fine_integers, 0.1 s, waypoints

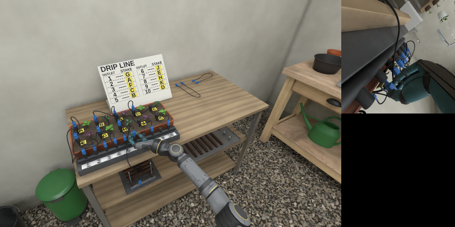R 756 95 940, 98 16 11, -16 99 0, 8, tips 14 29 105, 19 49 105, 4 49 105. Base. Camera 144 179 1544, 71 -31 -63, -40 -92 0
75562,9511,93964,-1123,14621,1325,775,1356,2864,10462,1855,4859,10528,387,4938,10496,0,0,0

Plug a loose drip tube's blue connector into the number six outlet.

75570,9546,93619,-1114,14647,1327,0,1538,4546,9865,1736,3812,10130,404,4469,10339,-7,115,0
